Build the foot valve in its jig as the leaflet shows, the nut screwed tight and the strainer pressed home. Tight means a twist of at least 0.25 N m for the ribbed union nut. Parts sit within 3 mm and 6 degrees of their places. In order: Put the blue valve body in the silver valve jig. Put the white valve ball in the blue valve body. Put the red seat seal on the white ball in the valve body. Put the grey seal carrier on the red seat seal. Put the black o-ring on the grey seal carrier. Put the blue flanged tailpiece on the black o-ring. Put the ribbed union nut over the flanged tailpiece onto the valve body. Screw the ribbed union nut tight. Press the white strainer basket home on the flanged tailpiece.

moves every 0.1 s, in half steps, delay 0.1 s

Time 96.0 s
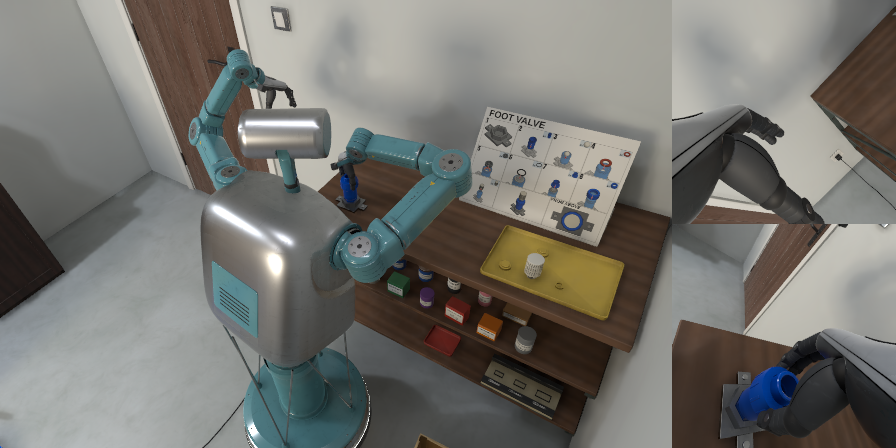C542 R490725548500600500477500597049t515514624i524578625m507578625e556674482 L438684597500600500434500425096t515512623i521394624m504394625e375691584

R500500500500600500500
R502500500500602500500
R500500500500600500500
R500500500500600500500
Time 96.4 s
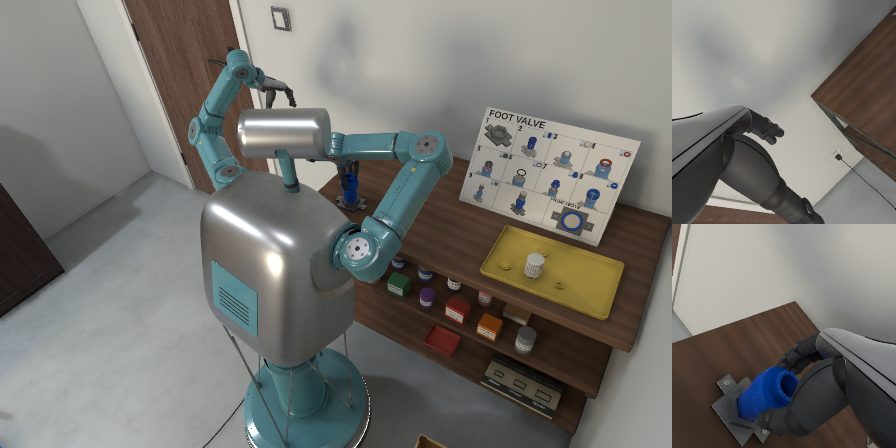C542 R490725548500600500546500589049t515515624i524578625m507578625e542664490 L438684597500600500434500425096t515512623i521394624m504394625e375691584

R500500500500600498500
R500500498500600498500
R500500498500598500500
R500500498500592500500
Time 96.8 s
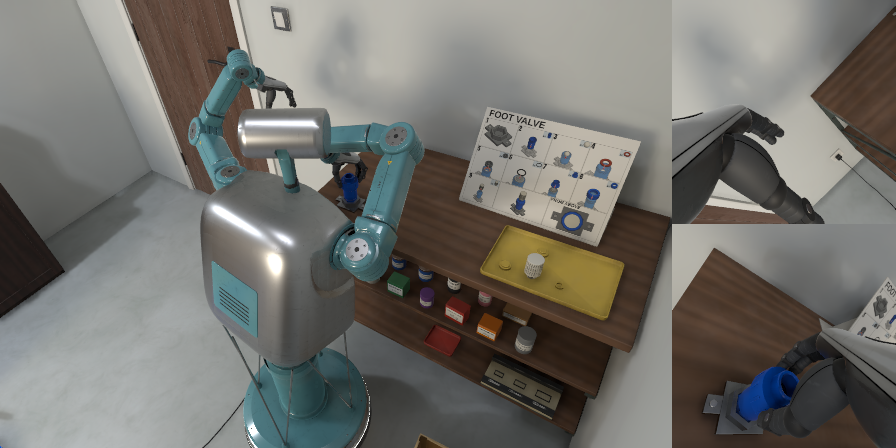C542 R490725549500600500594500535049t515515624i524578625m507578625e526663499 L438684597500600500434500425096t515512623i521394624m504394625e375691584

R500500498500580498500
R500500498500554498500
R502500500502524500500
R502500500
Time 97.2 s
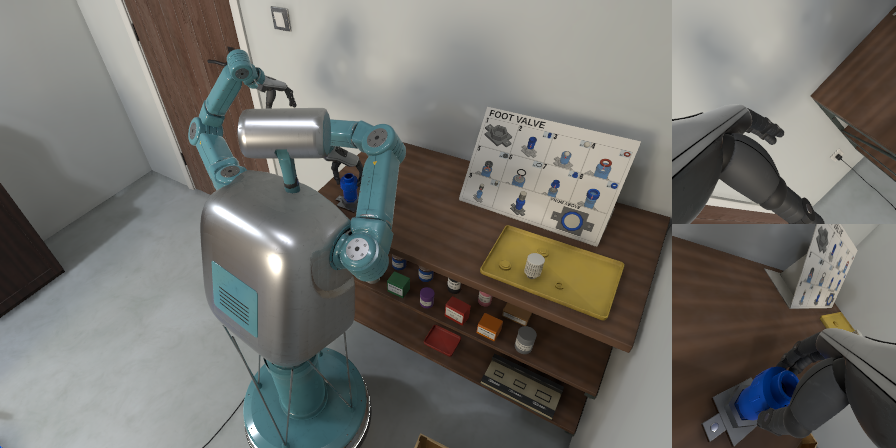C542 R490725548500600500598500480049t515515624i524578625m507578625e516667504 L438684597500600500434500425096t515512623i521394624m504394625e375691584

R500500500500500500500
hold
hold
Rt502523496i499489499m499489498
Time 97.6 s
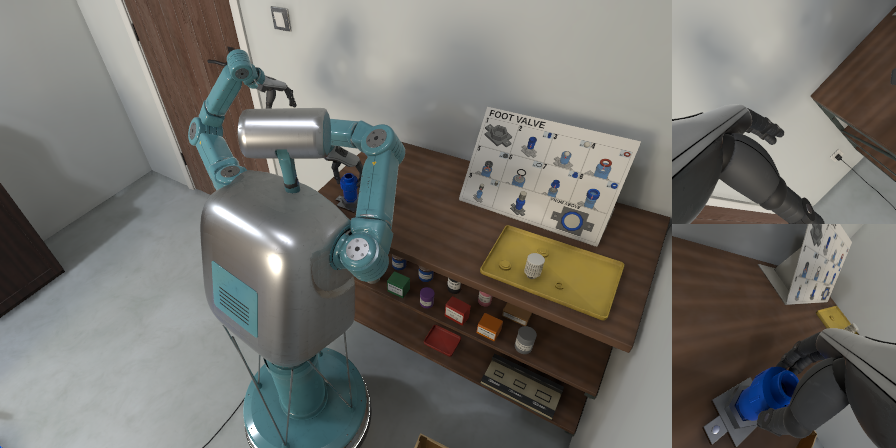C542 R491725548500600500597500477049t515514624i524578625m506579625e516667504 L438684597500600500434500425096t515512623i521394624m504394625e375691584

Rt499500500i500499500m500499500
Rt500499500i500501500m500501500
Rt500499500i500502500m500502500
Rt500499500i500502500m500502500
Rt500499500i500503500m500502500
Rt500492500i500508500m500508500
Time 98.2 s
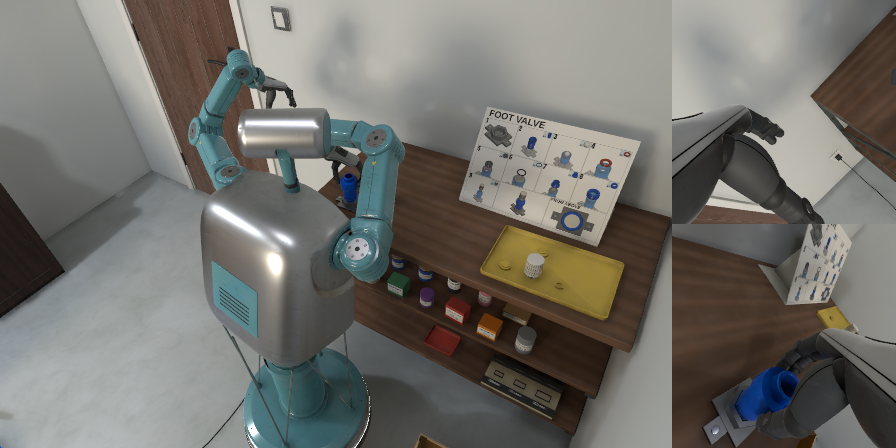C542 R491725548500600500597500477055t515511624i525581625m506581626e516667504 L438684597500600500434500425096t515512623i521394624m504394625e375691584

Rt501494500i499507500m500507500
Rt501497500i499503500m500503500
hold
R500500500500486500500t500501500
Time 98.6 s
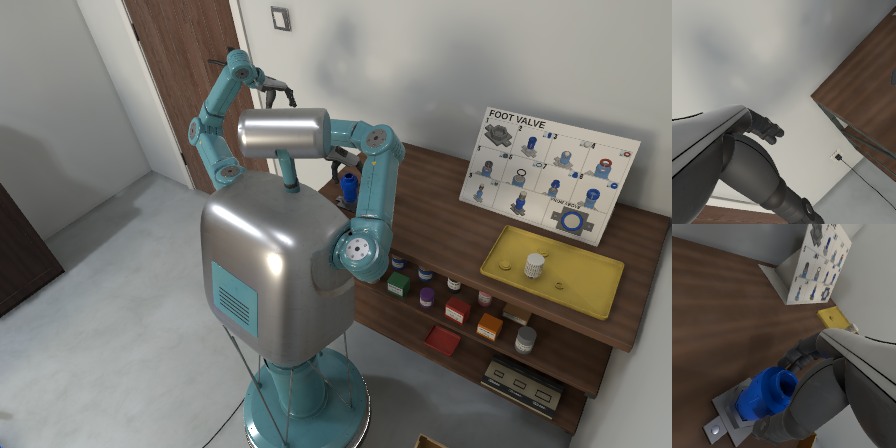C542 R491725548500600500597500477067t515505624i524587626m506588626e516667504 L438684597500600500434500425096t515512623i521394624m504394625e375691584

R500500500500460500500t500501500
R502500502500434500500
R500500502500416500500
R500498500500408500500
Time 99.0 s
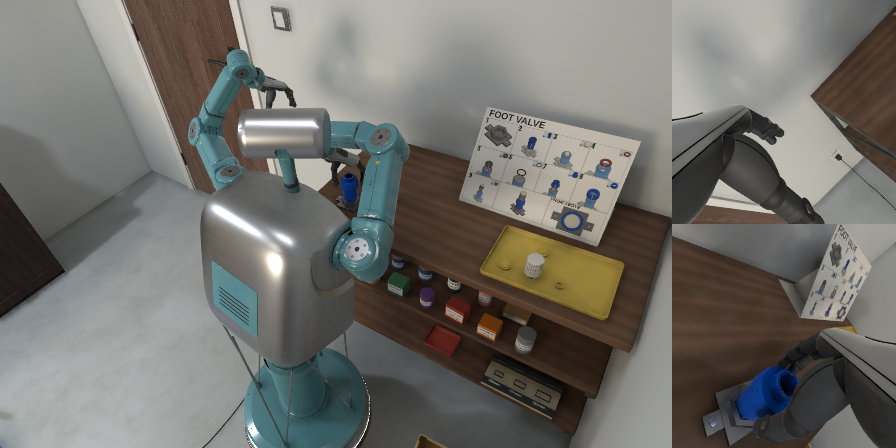C542 R491725549500600500600500503065t515506624i524587626m506587626e520665502 L438684597500600500434500425096t515512623i521394624m504394625e375691584

R500498500500406500500e564482462
R500500500500406500500
R500500500500406500500
R500500500500406502500
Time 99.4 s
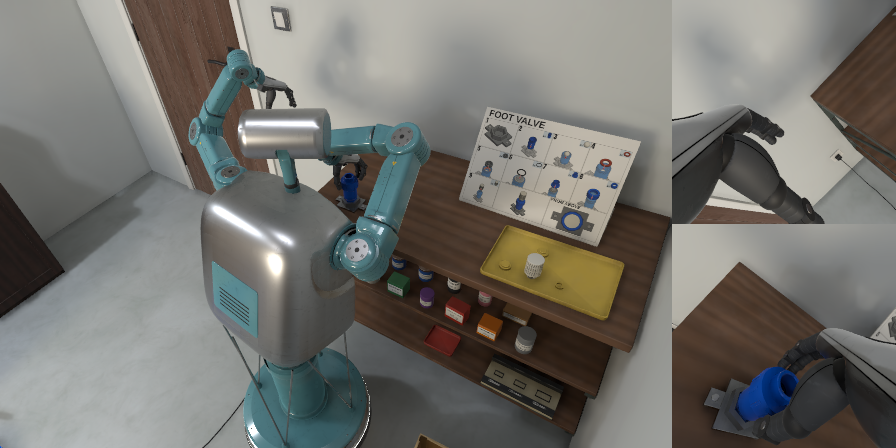C542 R490725549501600500575499566065t515506624i524587626m506587626e533662495 L438684597500600500434500425096t515512623i521394624m504394625e375691584

R500500500498404502500
R500502502498404500500
R500502502500406500500
R500500500500412502500
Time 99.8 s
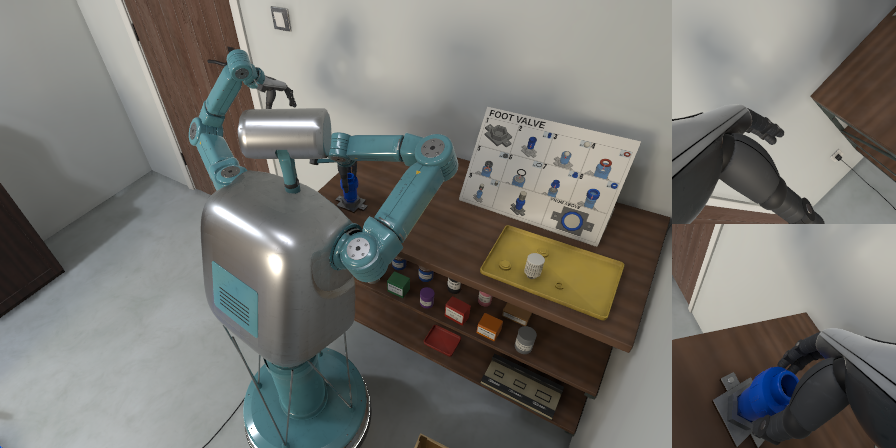C542 R490725548500600500515500599065t515506624i524587626m506587626e549668486 L438684597500600500434500425096t515512623i521394624m504394625e375691584

R500500500500422502500
R500500502500446502500
R500500502500474500500
hold
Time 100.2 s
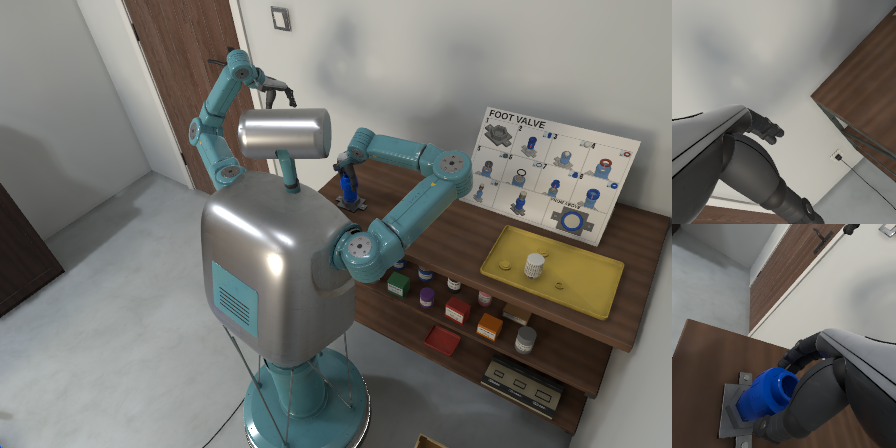C542 R490725549500600501461499592065t515506624i524587626m506587626e557676481 L438684597500600500434500425096t515512623i521394624m504394625e375691584

hold
hold
Rt500505500i500495500m500494500
Rt500511500i500489500m500489500
Rt500512500i500489500m500488500
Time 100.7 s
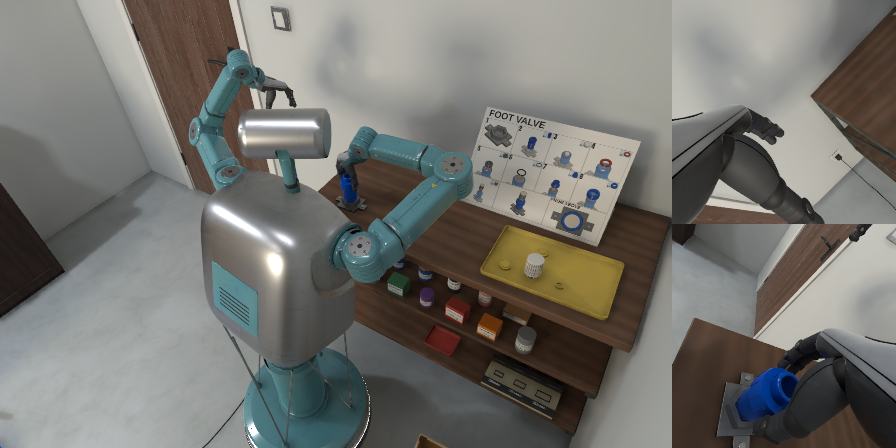C542 R490725549500600500458500591063t515507624i524586626m506585626e558677481 L438684597500600500434500425096t515512623i521394624m504394625e376691584

Rt500501500i500488500m500487500
Rt500506499i500497499m500496498
Rt501524496i499491498m500491496
Rt503542489i498486496m499486494
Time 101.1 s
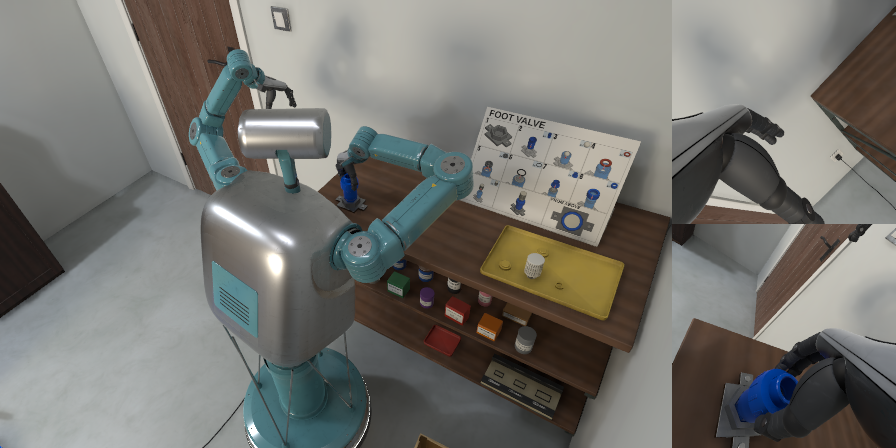C542 R490725549500600501458499591052t515509625i524576626m506576626e557677481 L438684597500600500434500425096t515512623i521394624m504394625e375691584

Rt504544487i498482496m499482494
R500498500500514500500t504543487i498479495m499478493
R500498502500540500500
R500500502500566500500i498478495
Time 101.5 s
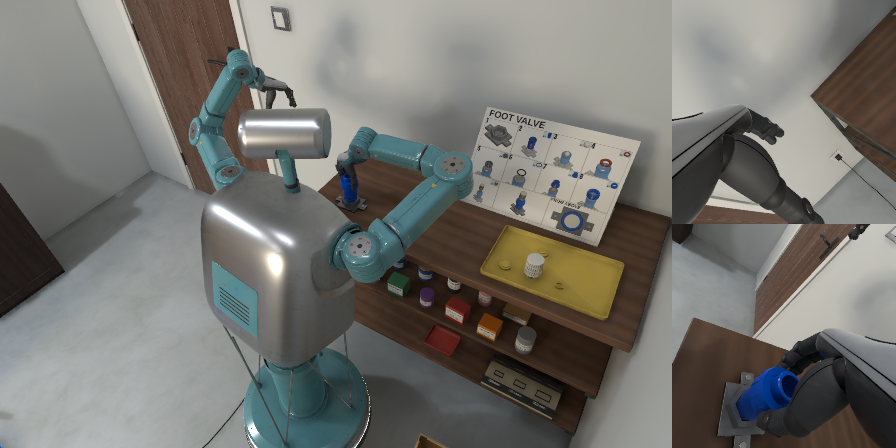C542 R490725548500600500462500592049t515514624i524577625m506578625e557676481 L438684597500600500434500425096t515512623i521394624m504394625e376691584

R500500500500582500500e456452526
R500500500500592500500
R502500500500594500500
R502500500500594500500
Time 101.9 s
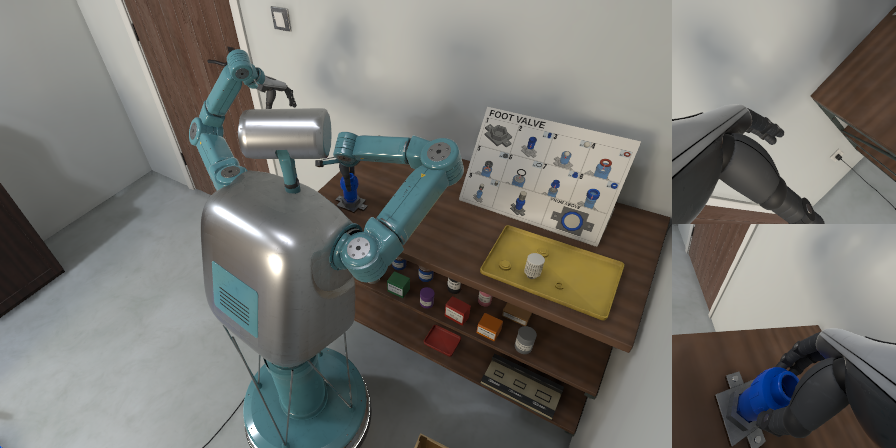C542 R490725549500600500516500599049t515514624i524577625m506578625e549668486 L438684597500600500434500425096t515512623i521394624m504394625e376691584

R502500500502594500500
R502500498500594498500e428496546
R502500498500594498500
R500500500500594500500
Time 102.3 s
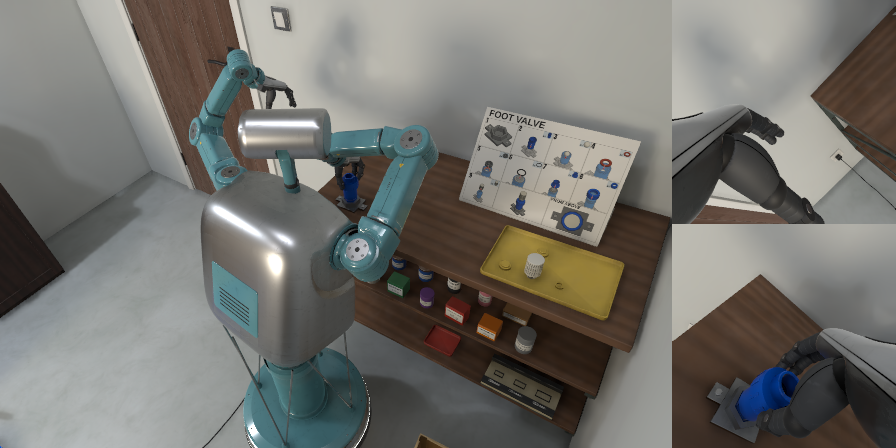C542 R491725549500600500575500566049t515514624i525577625m506578625e534664495 L438684597500600500434500425096t515512623i521394624m504394625e376691584

R500500500500594500500
R500500498500588498500
R500500498500576498500
R500500498502554500500
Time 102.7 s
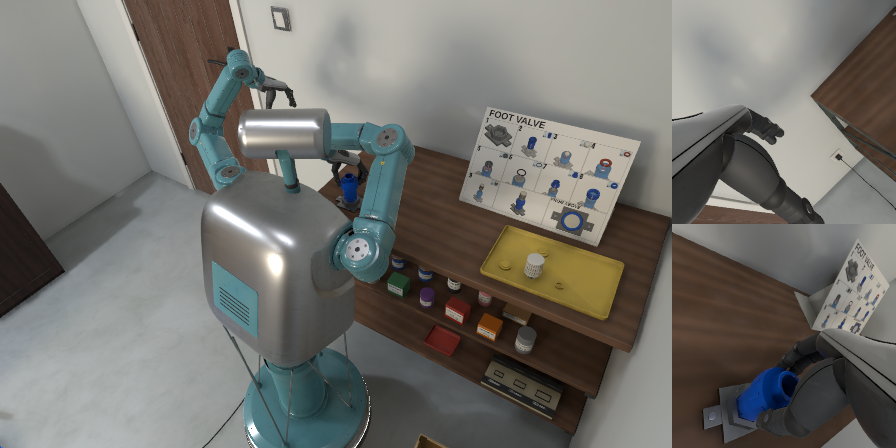C542 R491725549500600500600500505049t515514624i525577625m506577625e521666502 L438684597500600500434500425096t515512623i521394624m504394625e376691584

R500500498502526500500
hold
hold
hold
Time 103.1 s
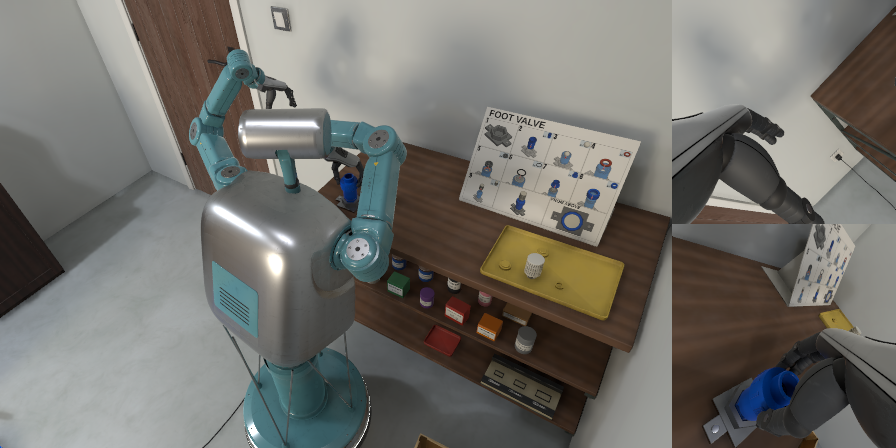C542 R491725548500600501598500480049t515514624i525577625m506577625e517668504 L438684597500600500434500425096t515512623i521394624m504394625e376691584

Rt502523496i498489498m500489497
Rt499500500i500499500m500499500
Rt500499500i500501500m500501500
R500500500t500499500i500502500m500502500
Rt500499500i500502500m500502500
Rt500498500i500503500m500502500
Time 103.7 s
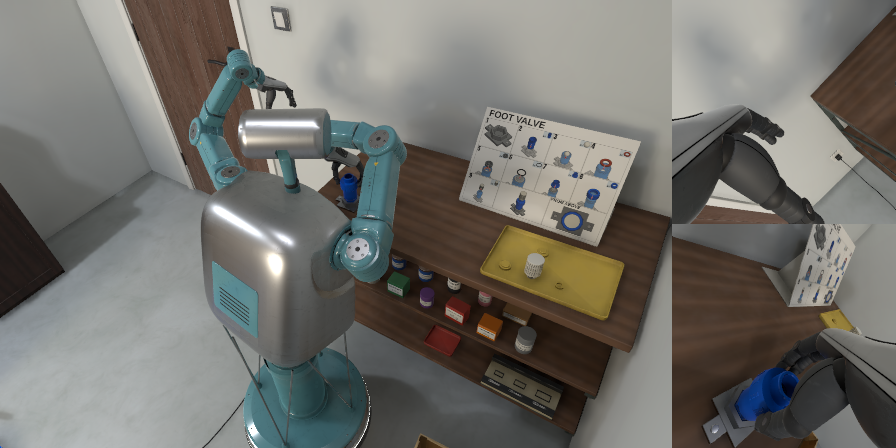C542 R491725548500600501598500480054t515510624i525579625m506580625e517668504 L438684597500600500434500425096t515512623i521394624m504394625e376691584

Rt500493499i500508500m500508500
Rt500495500m500507500
Rt500498500i499504500m500504500
hold
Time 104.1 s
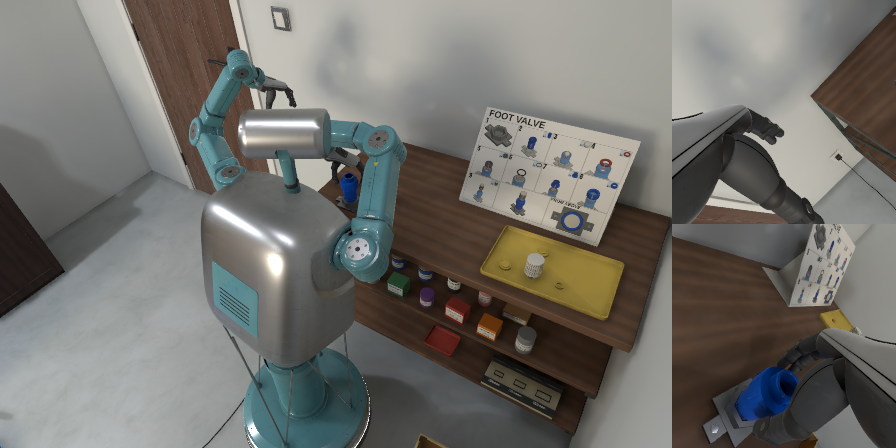C542 R491725548500600500598500480067t515505624i525587625m506587625e517668504 L438684597500600500434500425096t515512623i521394624m504394625e376691584

R500500502500486500500
R500500502500460500500t500501500
R500498502500434500500
R500498500500416500500t500501500
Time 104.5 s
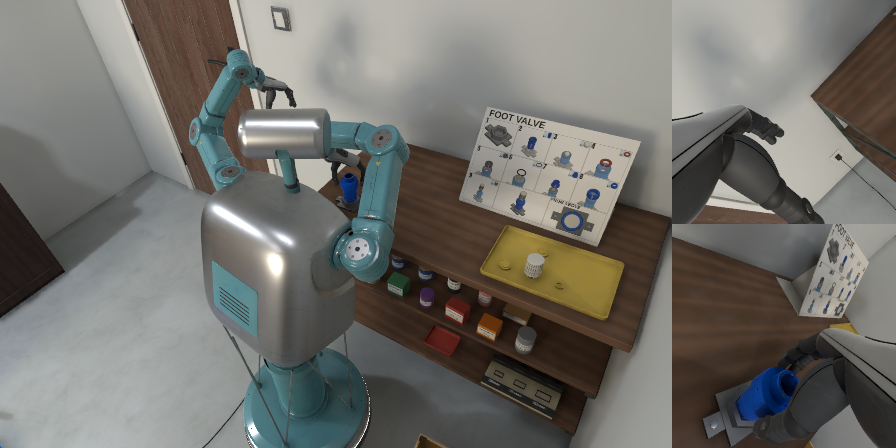C542 R491725549500600500600500499066t515506624i524587625m506587625e519667503 L438684597500600500434500425096t515512623i521394624m504394625e376691584

R500500500500408500500
R500500500500404500500
R500500500500404500500
R500500500500404500500
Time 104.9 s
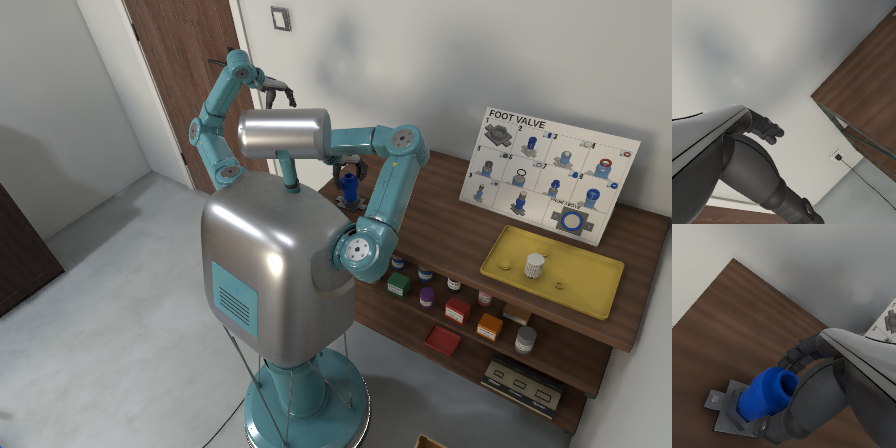C542 R491725549500600500578500562065t515507624i524587625m506587625e531665497 L438684597500600500434500425096t515512623i521394624m504394625e376691584

R498500500498406500500
R500500500498406500500
R500500500500404502500e568532453
R500500500500404502500
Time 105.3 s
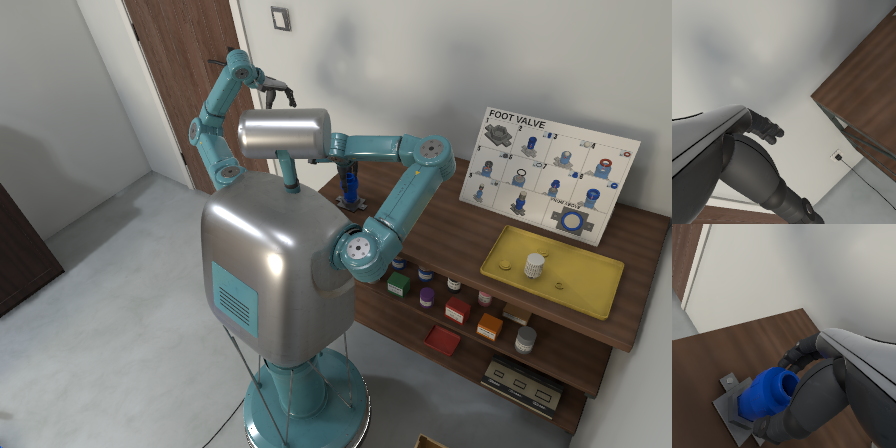C542 R490725548501600500520500598065t515507624i524587625m506587625e547668488 L438684597500600500434500425096t515512623i521394624m504394625e376691584

R500500500500412502500
R500500502500422500500
R500500502500444500500
R500500500500474502500
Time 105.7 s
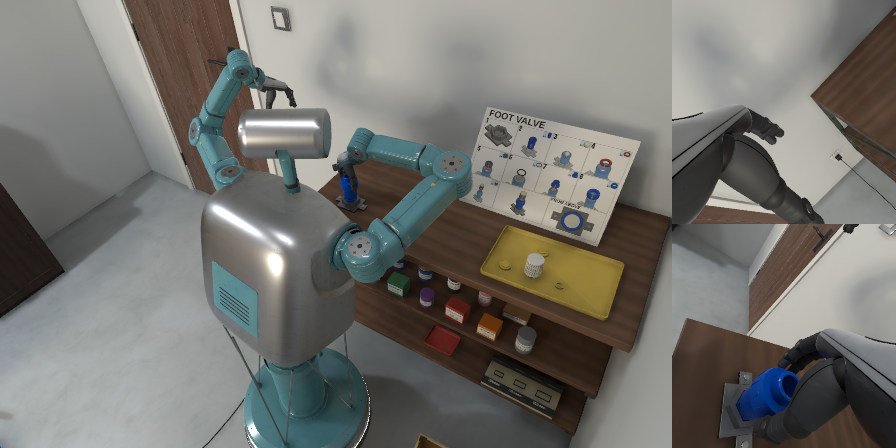C542 R490725548500600500457500590065t515507624i524587625m506587625e558678481 L438684597500600500434500425096t515512623i521394624m504394625e375691584

hold
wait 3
Rt500503500i500497500m500497500
Rt500509500i500491500m500492500
Rt500512500i500488500m500488500
